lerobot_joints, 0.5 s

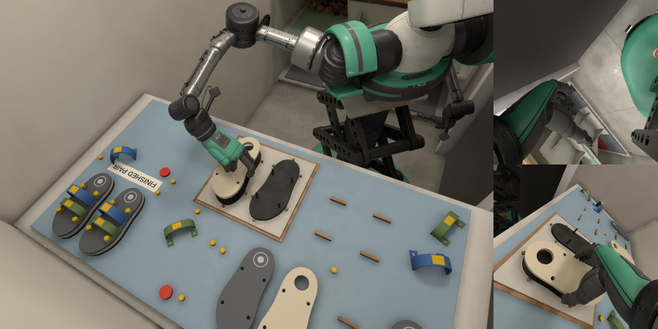R joints 88 137 -80 103 137 -81 -85, 209 -561 910, 0 -1 -100, 67 74 -1, 81, tips 15 0 124, 24 95 125, 6 96 125, -10 43 56, -22 41 51. L joints -52 15 0 138 -6 -102 59, 12 275 603, -77 -19 -61, -26 -78 57, 96, tips 15 12 123, 21 -106 124, 4 -106 125, -13 -107 122, -28 -104 102. Torso joints 158. Base. Camera 705 -572 1596, -58 5 -81, 23 97 -10
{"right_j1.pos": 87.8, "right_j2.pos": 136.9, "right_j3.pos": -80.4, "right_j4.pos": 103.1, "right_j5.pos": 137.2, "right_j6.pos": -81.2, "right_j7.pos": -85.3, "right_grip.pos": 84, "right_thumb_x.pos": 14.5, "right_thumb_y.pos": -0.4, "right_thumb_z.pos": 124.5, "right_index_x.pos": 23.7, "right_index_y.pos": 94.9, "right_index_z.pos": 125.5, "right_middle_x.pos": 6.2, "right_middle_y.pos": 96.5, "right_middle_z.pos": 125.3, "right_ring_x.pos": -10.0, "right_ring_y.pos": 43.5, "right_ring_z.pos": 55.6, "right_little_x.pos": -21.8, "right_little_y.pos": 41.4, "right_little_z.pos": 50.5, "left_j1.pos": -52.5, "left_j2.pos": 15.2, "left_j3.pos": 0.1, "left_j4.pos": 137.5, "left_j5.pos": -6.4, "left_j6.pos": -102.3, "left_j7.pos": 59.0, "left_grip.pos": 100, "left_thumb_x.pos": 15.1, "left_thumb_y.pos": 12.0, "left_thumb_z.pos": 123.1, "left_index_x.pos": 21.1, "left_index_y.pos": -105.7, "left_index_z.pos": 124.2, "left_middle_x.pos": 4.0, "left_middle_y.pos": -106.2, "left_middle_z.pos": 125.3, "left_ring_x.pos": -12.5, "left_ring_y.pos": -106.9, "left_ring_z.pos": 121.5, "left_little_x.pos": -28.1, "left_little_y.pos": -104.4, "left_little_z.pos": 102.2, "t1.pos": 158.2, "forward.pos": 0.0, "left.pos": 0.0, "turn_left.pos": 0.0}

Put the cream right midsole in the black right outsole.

{"right_j1.pos": 88.0, "right_j2.pos": 136.9, "right_j3.pos": -81.4, "right_j4.pos": 103.6, "right_j5.pos": 136.9, "right_j6.pos": -80.2, "right_j7.pos": -85.6, "right_grip.pos": 69, "right_thumb_x.pos": 14.5, "right_thumb_y.pos": 22.5, "right_thumb_z.pos": 124.5, "right_index_x.pos": 22.7, "right_index_y.pos": 83.8, "right_index_z.pos": 126.4, "right_middle_x.pos": 5.6, "right_middle_y.pos": 83.3, "right_middle_z.pos": 124.9, "right_ring_x.pos": -10.2, "right_ring_y.pos": 43.7, "right_ring_z.pos": 55.4, "right_little_x.pos": -21.4, "right_little_y.pos": 41.4, "right_little_z.pos": 50.5, "left_j1.pos": -52.4, "left_j2.pos": 15.2, "left_j3.pos": 0.1, "left_j4.pos": 137.5, "left_j5.pos": -6.4, "left_j6.pos": -102.3, "left_j7.pos": 59.0, "left_grip.pos": 100, "left_thumb_x.pos": 15.1, "left_thumb_y.pos": 12.0, "left_thumb_z.pos": 123.1, "left_index_x.pos": 21.1, "left_index_y.pos": -105.7, "left_index_z.pos": 124.2, "left_middle_x.pos": 4.0, "left_middle_y.pos": -106.2, "left_middle_z.pos": 125.3, "left_ring_x.pos": -12.5, "left_ring_y.pos": -106.9, "left_ring_z.pos": 121.5, "left_little_x.pos": -28.1, "left_little_y.pos": -104.4, "left_little_z.pos": 102.2, "t1.pos": 158.2, "forward.pos": 0.1, "left.pos": 0.0, "turn_left.pos": 0.0}
